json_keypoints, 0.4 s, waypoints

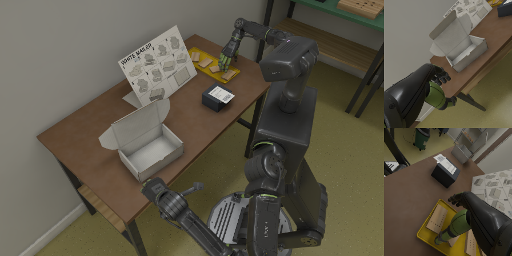R 358 -586 938, 0 0 -100, 28 96 0, 96, tips 15 -11 124, 21 104 124, 4 104 125, -13 104 121, -28 103 103. L 354 348 1041, 14 -10 -98, -81 57 -17, 46, tips 15 -16 124, 21 -77 125, 4 -77 125, -13 -78 121, -27 -79 109. Base. Camera 66 769 1984, 24 -61 -76, -93 -36 0
{"right": {"points": [358.5, -586.3, 1057.7, 342.0, -641.7, 937.6, 374.3, -530.3, 937.8], "thumb": [14.8, -10.6, 123.5], "index": [21.4, 104.2, 124.5], "middle": [3.6, 104.5, 125.1], "ring": [-12.9, 104.4, 121.4], "little": [-28.0, 103.0, 103.0]}, "left": {"points": [336.8, 360.3, 1159.4, 327.5, 366.9, 1035.5, 380.3, 329.7, 1046.9], "thumb": [15.0, -16.4, 124.1], "index": [21.2, -76.9, 125.2], "middle": [4.3, -77.0, 124.9], "ring": [-12.9, -77.8, 121.1], "little": [-27.4, -79.4, 109.3]}, "base": [0.0, 0.0, 0.000]}

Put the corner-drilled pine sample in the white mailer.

{"right": {"points": [358.4, -578.5, 999.2, 341.2, -633.3, 879.1, 375.0, -522.8, 879.3], "thumb": [14.9, -10.6, 123.5], "middle": [3.7, 104.7, 125.1], "ring": [-12.9, 104.6, 121.4], "little": [-28.0, 103.1, 103.1]}, "left": {"points": [336.9, 360.4, 1159.4, 327.6, 366.8, 1035.5, 380.4, 329.7, 1046.9], "thumb": [15.1, -16.2, 124.2], "index": [21.2, -77.1, 125.2], "ring": [-12.9, -78.0, 121.2], "little": [-27.5, -79.5, 109.3]}, "base": [0.0, 0.1, 0.000]}
